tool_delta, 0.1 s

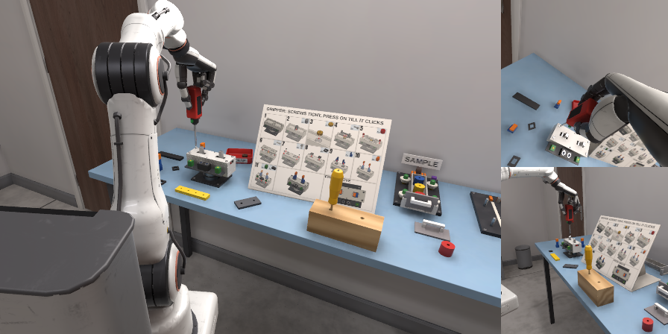R -189 297 1060, 2 100 0, 44 -1 90, 35, tips 21 37 176, 33 93 178, 10 94 178, -15 61 79, -31 59 72. Base. Camera 1391, 1 46 89, 100 -2 0

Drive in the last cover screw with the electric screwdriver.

R500500504500500500485t503537487i497480494m499483493r500500500l501500500 B500500500
